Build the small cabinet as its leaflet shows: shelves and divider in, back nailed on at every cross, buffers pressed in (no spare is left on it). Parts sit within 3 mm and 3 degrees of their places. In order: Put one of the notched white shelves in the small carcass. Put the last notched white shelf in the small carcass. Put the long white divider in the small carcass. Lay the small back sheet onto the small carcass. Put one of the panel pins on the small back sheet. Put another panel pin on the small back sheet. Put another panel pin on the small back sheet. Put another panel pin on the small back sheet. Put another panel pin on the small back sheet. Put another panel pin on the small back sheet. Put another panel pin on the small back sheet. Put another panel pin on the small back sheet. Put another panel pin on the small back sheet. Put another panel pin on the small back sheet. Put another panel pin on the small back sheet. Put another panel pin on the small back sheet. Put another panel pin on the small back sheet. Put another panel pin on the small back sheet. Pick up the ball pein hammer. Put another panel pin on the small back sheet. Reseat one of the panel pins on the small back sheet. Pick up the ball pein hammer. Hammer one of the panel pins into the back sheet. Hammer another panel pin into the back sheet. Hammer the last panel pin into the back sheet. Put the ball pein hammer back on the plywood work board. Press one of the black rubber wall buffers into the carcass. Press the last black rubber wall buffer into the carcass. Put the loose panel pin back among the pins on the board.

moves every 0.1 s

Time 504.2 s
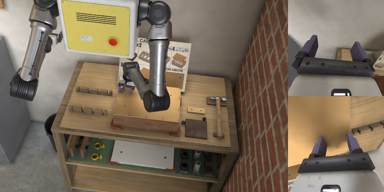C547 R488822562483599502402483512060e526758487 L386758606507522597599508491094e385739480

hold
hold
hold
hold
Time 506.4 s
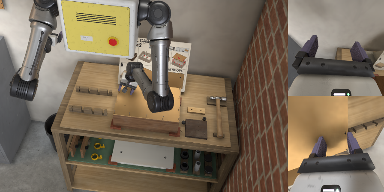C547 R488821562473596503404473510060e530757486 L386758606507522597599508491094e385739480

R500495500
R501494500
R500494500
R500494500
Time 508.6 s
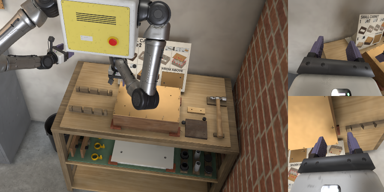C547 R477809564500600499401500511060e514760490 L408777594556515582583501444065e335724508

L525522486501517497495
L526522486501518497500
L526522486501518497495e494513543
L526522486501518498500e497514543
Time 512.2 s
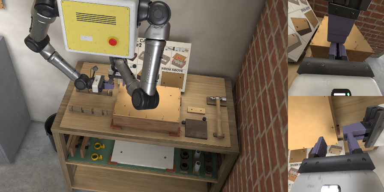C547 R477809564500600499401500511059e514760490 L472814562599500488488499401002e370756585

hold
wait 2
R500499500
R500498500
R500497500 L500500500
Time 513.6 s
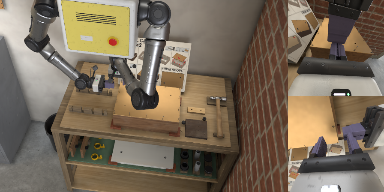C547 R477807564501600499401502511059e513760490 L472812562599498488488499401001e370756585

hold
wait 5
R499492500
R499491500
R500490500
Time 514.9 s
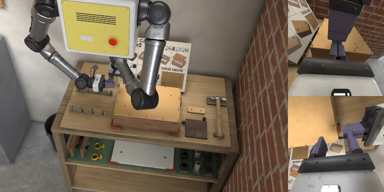C547 R478805564502600499401502511060e513760490 L473812562599498488488499401001e370756585

R500489500
R500490500
R500491500
hold
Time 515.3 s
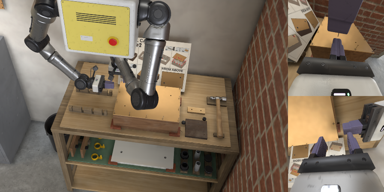C547 R478802564500600499401500511060e513759490 L472814562599499488488499401000e370756585

hold
R500500500500500500500
hold
hold
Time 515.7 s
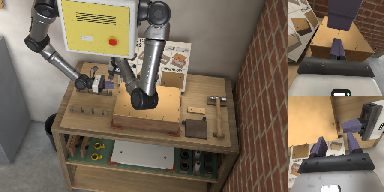C547 R477801564500600499401500511060e512759490 L472814562599500488488499401000e370756585

hold
hold
R500501501500496500500 L500500500500500500514
R500501502500492500500
R500501503500488500500
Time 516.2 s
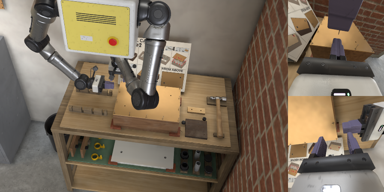C547 R477802565500600499400500505060e514760491 L472814562599500488488499401000e370756585

R499501504500485500500
R499502505500483500500
R499502506500483500500
R499502505500483500500
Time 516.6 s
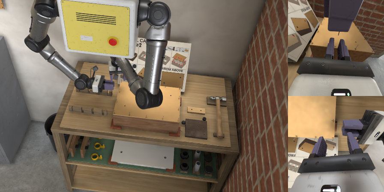C547 R477802566500600499401500486060e519763496 L472814562599500488488499401014e370756585

R499502504500483500500
R499502504500483500500
R499502504499483500500
R497501504500483500500
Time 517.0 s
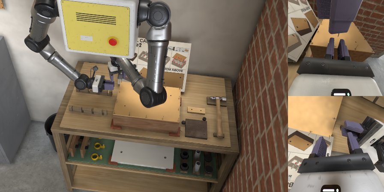C547 R477803568500600499407500463060e524765501 L472814562599500488488499401014e370756585

R496501503500483500500
R497501503500483500500
R497501503500483500500
R497501503500483500500
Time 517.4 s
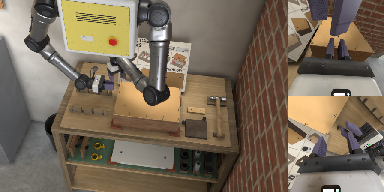C547 R475803569501600500421500439060e528767507 L472814562599500488488499401014e370756585

R497501503500483500500
R497501503500484500500
R497501503500484500500
R496501502500483500500
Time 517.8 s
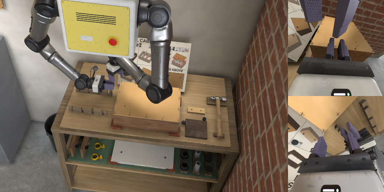C547 R474804570501600500437501422060e531768513 L472814562599500488488499401014e370756585

R495501502500483501500
R495501502499483500500
R495501502499483500500
R495501501500483500500
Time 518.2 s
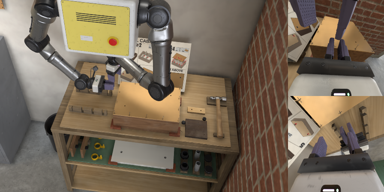C547 R472804571501600499458500409060e534770519 L472814562599500488488499401014e370756585

R495502501500483500500
R495502501500483500500
R495501502500484500500
R496501502500487501500
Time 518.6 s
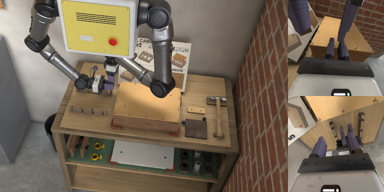C547 R470805572501600500481500402060e536770525 L472814562599500488488499401014e370756585

R498501501500491500500
hold
R500500500500499500500
hold
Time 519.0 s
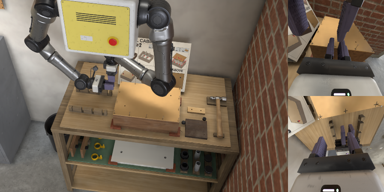C547 R469805572501600500489500401060e537770527 L472814562599500488488499401014e370756585

R500500499
hold
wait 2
R500503501
R500505501
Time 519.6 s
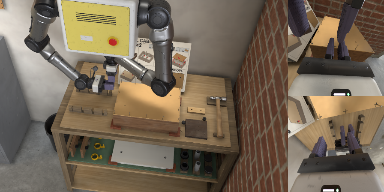C547 R469806572501600500489500401060e537770526 L472814562599500488488499401014e370756585

R500506501
R500506501
R500505500
R500504500
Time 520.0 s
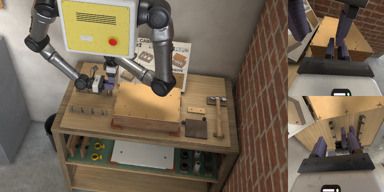C547 R469808572501600500489500401060e537770527 L472814562599500488488499401014e370756585

hold
hold
hold
L500500500500500500486
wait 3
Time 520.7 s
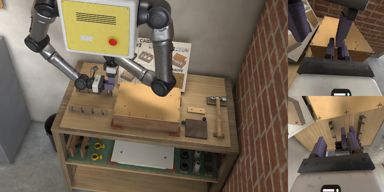C547 R469808572501600500489500401060e537770526 L472814562599500488488499401014e370756585

hold
hold
hold
hold
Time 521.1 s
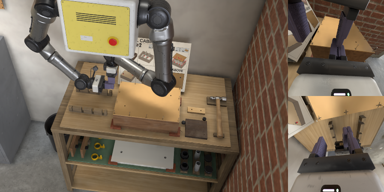C547 R469808572501600499489500401060e537770526 L472814563599500488488500401001e370756585

hold
hold
L500500498496500500500
L500499497493500500500e503499505
L499499496491500501500
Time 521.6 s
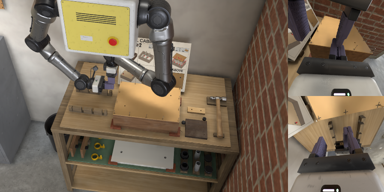C547 R469809572501600499489499401060e537770526 L472814562599499488488495401001e370756585

L499499495491500501500e504498507
L499499494491500501500
L500499494492501501500
L500499495494501500500
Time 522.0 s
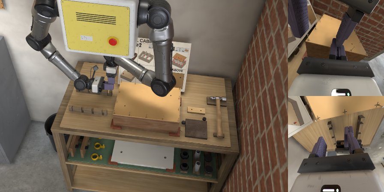C547 R469808571500600498489498401060e537770526 L472813561599500488488484402001e371756587

hold
hold
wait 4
L500499496498500500500
L500499495497500500500
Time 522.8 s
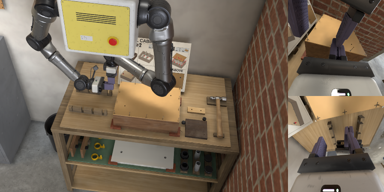C547 R469808571500600498489498401061e537770526 L472813561599499489489483402001e372756587

L499499494496501500500
L499499493496501501500
L499498493
L500498492496501500500
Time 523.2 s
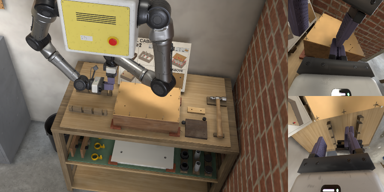C547 R469808571500600497489497401061e537770526 L471813560599500489489479403001e371756587

L500499491496501500500
L500499491496501500500
hold
hold
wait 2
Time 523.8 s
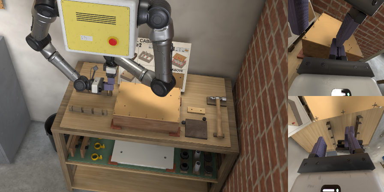C547 R469808570500600496489496401062e536770526 L471813559599500489490476404001e371756587

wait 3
L500498492498501500500e502500503
L499498491497501500500
L500498490496502500500
R502501507 L499498489495502500500e503500503
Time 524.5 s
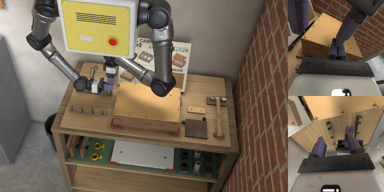C547 R469808570500600496489496401062e536770526 L471813559599500490490474404001e372756588

L499498489495502500500
L499498489496501500500
L499498489497501500500e503500502
L499498488497502500500
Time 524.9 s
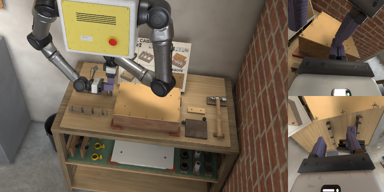C547 R469808570500600496489496401062e536770526 L471813558599500490490468406001e373756589

hold
hold
hold
hold
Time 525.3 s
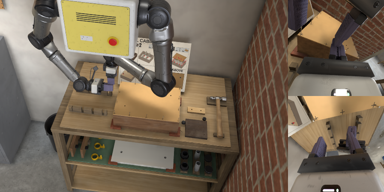C547 R469808570500600496489496401062e536770526 L471813558599500489490467406001e373755590

hold
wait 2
L499499489498502500500e503500502
L499499488496502500500e506500505
L499498488495502500500e508500506
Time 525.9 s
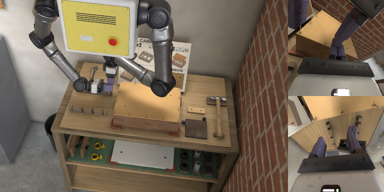C547 R469808570500600497489497401062e536770526 L471813557599500490490463408001e374755591

L499498488495502500500e509500506
L499498488496502500500e510499507
L499499488497502500500e510500507
L499499488497502500500e511500507
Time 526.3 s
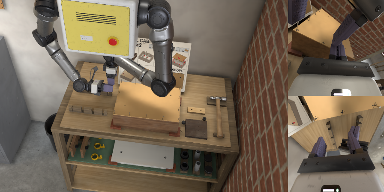C547 R469808570500600497489498401062e537770526 L471812556599500490491457410001e378754595

L499499488497502500500e510500506
L499499488498502500500
hold
hold
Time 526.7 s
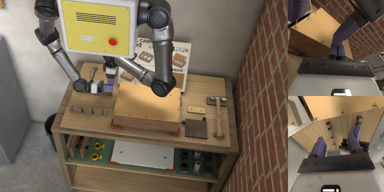C547 R469809570501600498489498401063e537770525 L471812556600500490491453412001e380754596

hold
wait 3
R502499509
R502497509
R502496510
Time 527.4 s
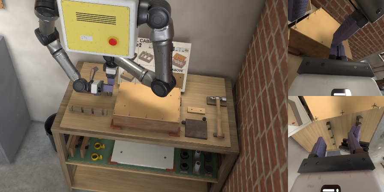C547 R469808570501600498489498401063e537770525 L471812555600499490491452413001e380754597

R502496510
R501495510502500500507
R501495509
R501495509
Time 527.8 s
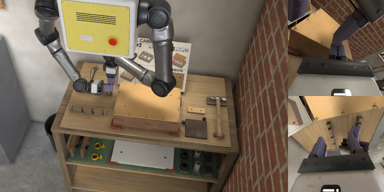C547 R469808570501600498490498401063e537770525 L471812556600499490491453412001e380754597

hold
hold
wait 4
L498501489497502501500e514499509
L498500488493502501500e527497518
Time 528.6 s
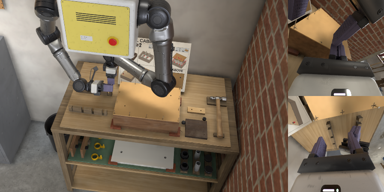C547 R469808569501600498490498401063e537770525 L471811555600499490491449414001e382754598

L499498487493502502500e526496517
L499499487496502502500
L499499491498501501500
hold
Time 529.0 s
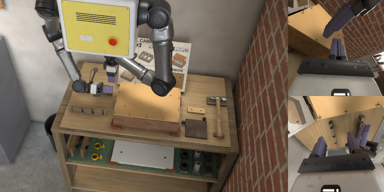C547 R469807572501600500489500401060e537770527 L471811552599500489491444418001e388753602

L500499500
hold
hold
hold
R500496500
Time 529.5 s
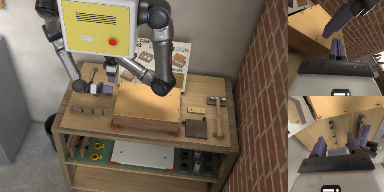C547 R469807572501600500489500401060e537770527 L471811552599500489491444418001e388753602

R500491499500500500492 L500500501501500500500
R498490495 L501501502504500500500
R496493489500500500483 L501501505507500499500e495500498
R494496484 L501502507511500499500e490501496
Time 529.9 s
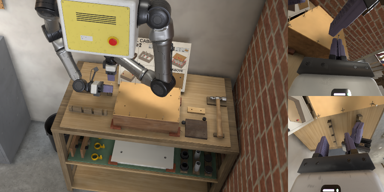C547 R468803569501600500490500401043e536770526 L471811553599500489490450414001e388753602

R493499482500500500487 L500503509514500499500e486501494
R494500485 L500503510516501498500e486501492
R496500489500500500491 L500503511517501498500e487500492
R498500495 L501503510517500498500
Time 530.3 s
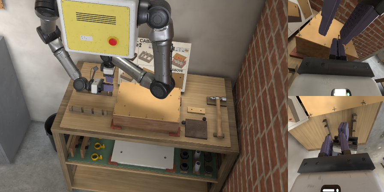C547 R466803564501600500489500401025e535770522 L471812557599500488489471405001e382753599

R499500498500500500491 L501503510516500499500
R500500500 L501502511516500499500
L501502511516500498500e495500499
L501502508513500498500e494501496
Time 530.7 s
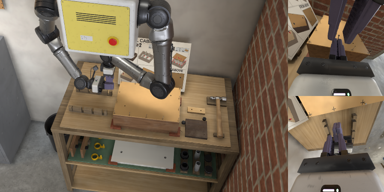C547 R466803564501600500489500401016e535770522 L472813561599500488488491401001e381753599

L500502505509500499500e494501495
hold
L500500502
hold
hold
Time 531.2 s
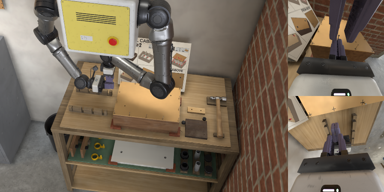C547 R466803564501600500489500401016e535770522 L472814563599500488488499401001e379753598

hold
R500504500500500500496
R500508500500500500493
R500510499
R500509500
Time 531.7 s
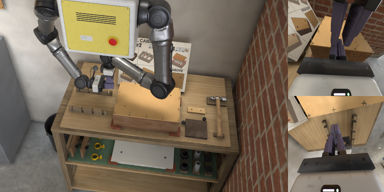C547 R466806563501600500489500401008e536770522 L472814563599500488488499401001e379753598

R500508500
R501506500
R501503500
R500501500
